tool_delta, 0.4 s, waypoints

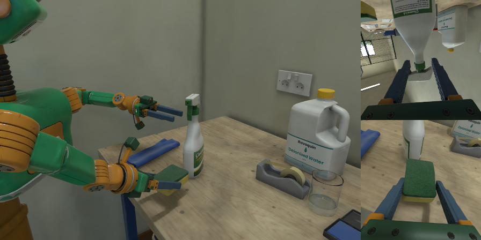R -45 395 580, 59 50 64, 76 -7 -64, 64. L -23 274 776, 87 9 -48, 49 -1 87, 45. Camera 462, -1 35 94, 100 2 0

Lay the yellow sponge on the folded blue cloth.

R519390517505500500486 L500500500500500500500
